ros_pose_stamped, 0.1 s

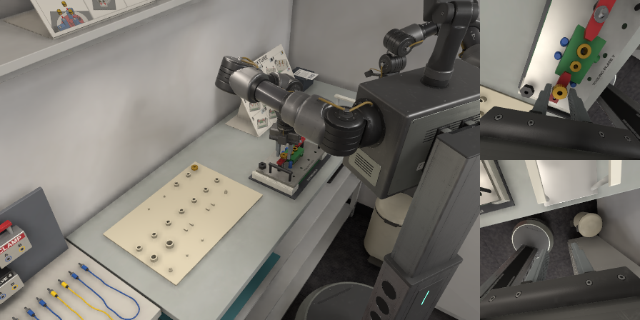R 428 -252 200, 0 0 -100, 50 -87 0, 44. L 443 178 110, 0 -1 -100, -73 -68 1, 33. Base. Camera -552 832 1043, 70 -33 -63, -43 -90 0
right_pose: {position: {x: 0.4276, y: -0.2523, z: 0.2005}, orientation: {x: 0.966, y: 0.258, z: -0.001, w: 0.001}}
right_gripper: {position: 0.0438}
left_pose: {position: {x: 0.4434, y: 0.1779, z: 0.1101}, orientation: {x: 0.916, y: -0.400, z: 0.000, w: 0.003}}
left_gripper: {position: 0.0329}
base: {forward: 0.0000, left: 0.0000, turn_left: 0.000}

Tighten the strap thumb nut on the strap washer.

right_pose: {position: {x: 0.4275, y: -0.2522, z: 0.2005}, orientation: {x: 0.966, y: 0.258, z: -0.001, w: 0.001}}
left_pose: {position: {x: 0.4440, y: 0.1778, z: 0.1101}, orientation: {x: 0.962, y: -0.273, z: 0.000, w: 0.003}}
left_gripper: {position: 0.0189}
